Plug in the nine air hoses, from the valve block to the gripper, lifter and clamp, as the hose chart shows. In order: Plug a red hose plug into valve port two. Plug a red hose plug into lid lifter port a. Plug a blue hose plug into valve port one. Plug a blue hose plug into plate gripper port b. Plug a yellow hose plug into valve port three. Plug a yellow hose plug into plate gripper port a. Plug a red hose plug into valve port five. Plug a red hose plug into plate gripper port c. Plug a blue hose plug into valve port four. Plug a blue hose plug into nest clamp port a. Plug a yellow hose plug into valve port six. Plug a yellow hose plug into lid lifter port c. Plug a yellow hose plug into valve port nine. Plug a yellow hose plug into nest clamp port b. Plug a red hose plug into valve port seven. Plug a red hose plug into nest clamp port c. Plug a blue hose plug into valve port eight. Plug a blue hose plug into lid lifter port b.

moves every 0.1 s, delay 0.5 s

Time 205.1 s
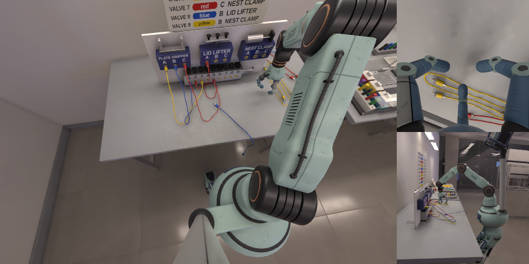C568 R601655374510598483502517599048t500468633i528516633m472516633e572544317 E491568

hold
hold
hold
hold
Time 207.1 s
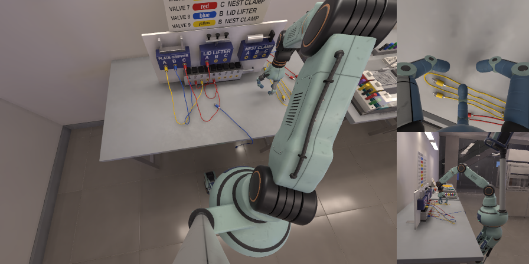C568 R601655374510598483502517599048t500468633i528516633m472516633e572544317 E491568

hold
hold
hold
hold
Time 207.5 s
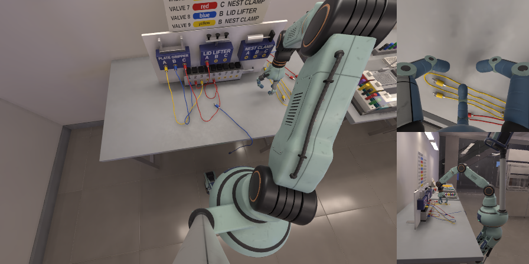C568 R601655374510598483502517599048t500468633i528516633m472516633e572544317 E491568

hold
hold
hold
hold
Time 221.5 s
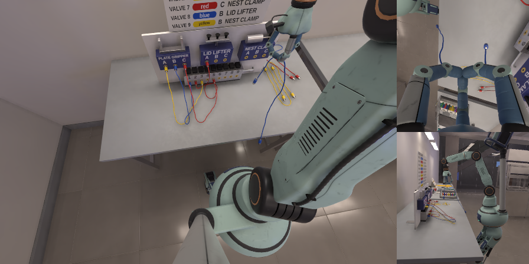C568 R576589357507598481518517597000t500491634i508503632m493503633e557513284 E491568

hold
hold
hold
hold
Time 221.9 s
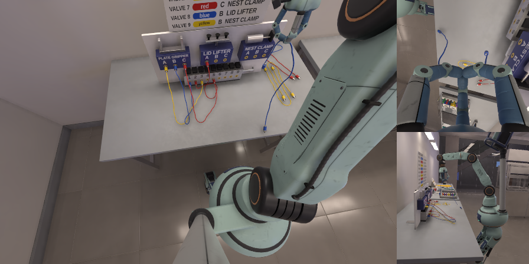C568 R579581367505598481523517596000t500491634i508503632m493503633e559519293 E491568

hold
hold
hold
hold
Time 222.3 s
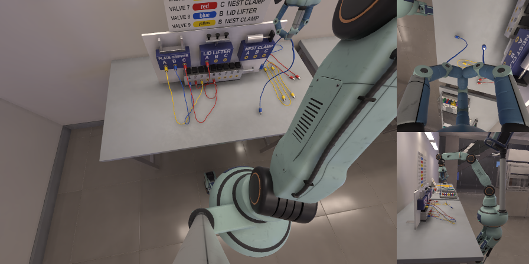C568 R579579368505598481524517595000t500491634i508503632m493503633e560520295 E491568

hold
hold
hold
hold
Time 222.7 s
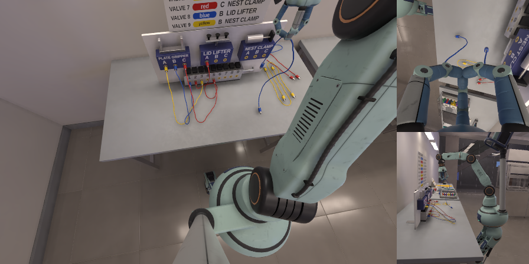C568 R579580368505598481524517595000t500491634i508503632m493503633e560520295 E491568

hold
hold
hold
hold
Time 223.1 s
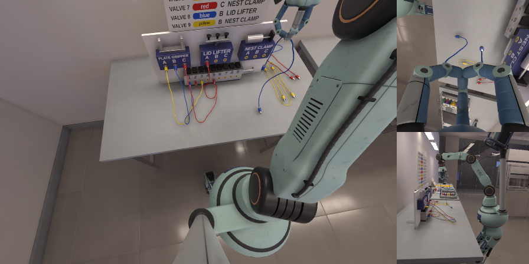C568 R579580368505598481524517595000t500491634i508503632m493503633e560520295 E491568

hold
hold
hold
hold
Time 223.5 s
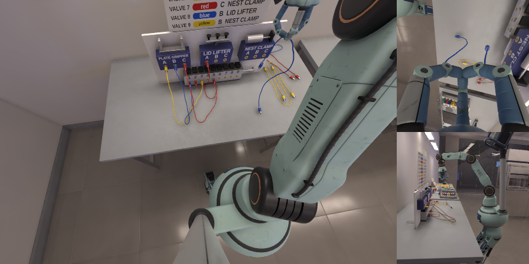C568 R579580368505598481524517595000t500491634i508503632m493503633e560520295 E491568

hold
hold
R499498501500502500500
R497495502500504500500
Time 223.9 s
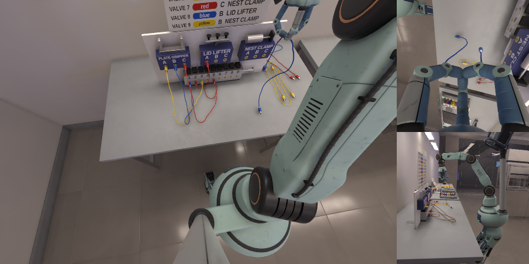C568 R579580368505598481524517595000t500491634i508503632m493503633e560520295 E491568

R495492503500505500500
R492489504500507500500
R489486505500511500500
R487483506500513500500
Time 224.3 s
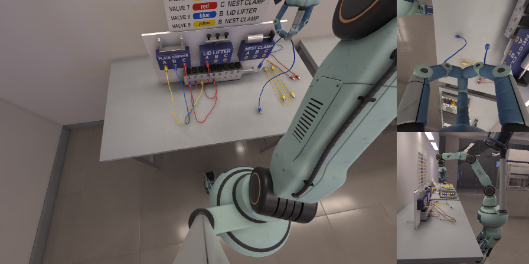C568 R579580368505598481524517595000t500491634i508503632m494503633e560520295 E491568

R484484507500513500500
R481487509500514500500
R479491509500514500500
R478495509500514500500
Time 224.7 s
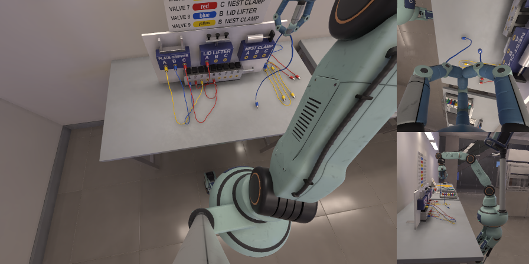C568 R577576369504598480532517593000t500491634i508503632m494503633e559521296 E491568

R479498508500513500500
R480499508500513500500
R482500507500511500500
R485500506500509500500
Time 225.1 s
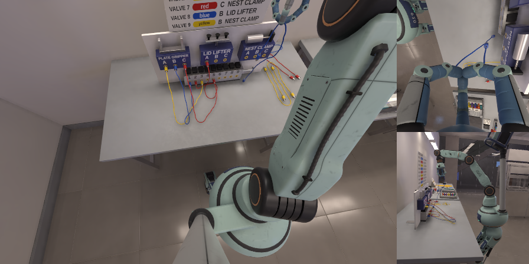C568 R570569372500598480550517585000t500491634i508503632m494503633e558524300 E491568

R489500504500507500500
R493501503500504501500
R498504500501502501500
R503509498
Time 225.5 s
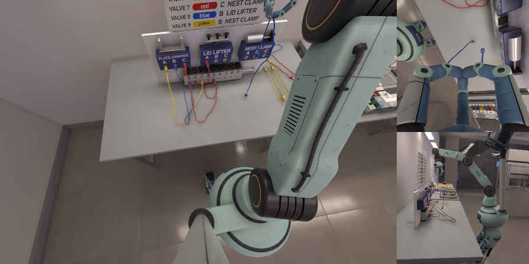C568 R560568376496598480566517573000t500491634i508503632m494503633e556527304 E491568

R507515495500501500500
R510522494
R514528492500501500500
R517534489500502500500
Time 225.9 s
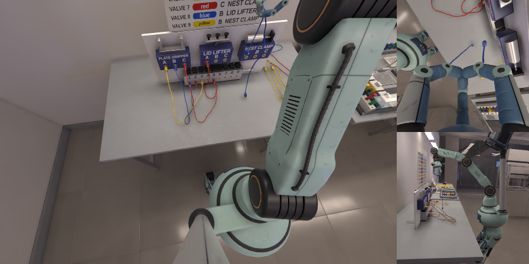C568 R555568378494598481574517566000t500491634i508503632m494503633e555529306 E491568

R519536487
R520537487501501500500
R521536486501502499500
R522536485500502499500
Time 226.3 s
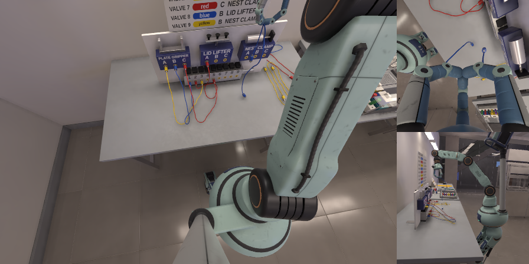C568 R558575376493598481574518564000t500491634i508503632m494504633e555525303 E491568

R522535484
R522535484500501500500
R521534484500502500500
R521535484500502500500
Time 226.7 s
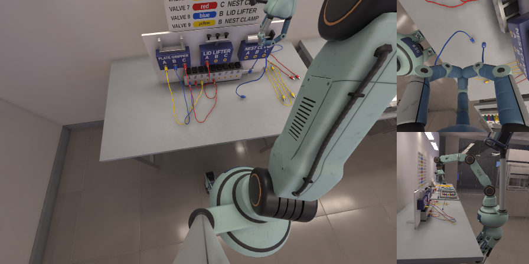C568 R566591371493598481576518563000t500491634i508503632m494504633e558522298 E491568

R522535484
R522534483500501500500
R522534482500502499500
R522534482501502499500
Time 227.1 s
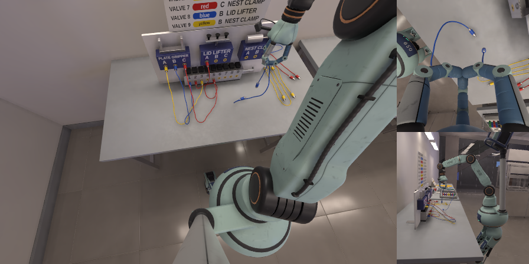C568 R575606365493598481578517561000t500491634i508503632m494504633e561520295 E491568

R522533482501502500500
R523533482500502500500i490496494
R523533482
R522533482500501499500
